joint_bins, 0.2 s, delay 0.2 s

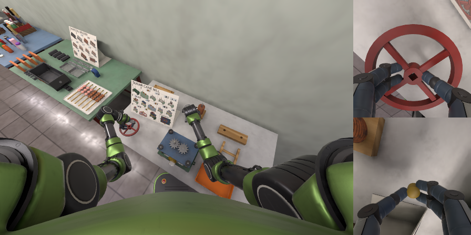R joints -18 10 84 -15 -56 -156, 579 -85 105, 1 0 -100, -100 3 -1, 11, tips 0 -15 145, 12 15 147, -12 13 146. L joints 28 13 80 40 -100 81, 511 373 103, 1 0 -100, 26 -96 0, 30, tips 0 23 144, 12 -24 146, -12 -23 146. Torso joints 705. Base. Head 0 60. Camera 102 2 954, 50 0 -87, 0 -100 0

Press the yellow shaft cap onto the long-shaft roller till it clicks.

123 118 160 119 99 137 0 128 129 127 128 128 128 128 128 128 114 114 160 130 123 152 30 128 128 128 128 128 128 128 128 128 128 128 128 128 128 128
